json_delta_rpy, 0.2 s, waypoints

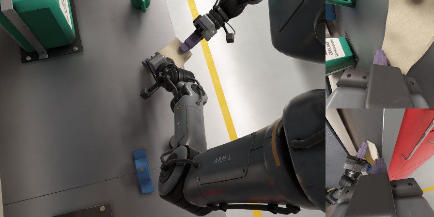R 158 -168 13, 70 58 -41, -32 -27 -91, 3. L 282 -107 17, 48 -57 -67, -43 51 -75, 0. Base. Camera 228 302 875, -1 -28 -96, -100 -4 2

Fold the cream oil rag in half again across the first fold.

{"right": {"position": {"x": 1.3, "y": 1.4, "z": 4.4}, "rotation": {"roll": -5.1, "pitch": 6.3, "yaw": 0.0}, "grip": 0.00}, "left": {"position": {"x": 0.2, "y": 0.7, "z": -0.7}, "rotation": {"roll": 0.2, "pitch": 0.1, "yaw": 0.0}}, "base": {"forward": -0.1, "left": 0.2, "turn_left": 0.0}}
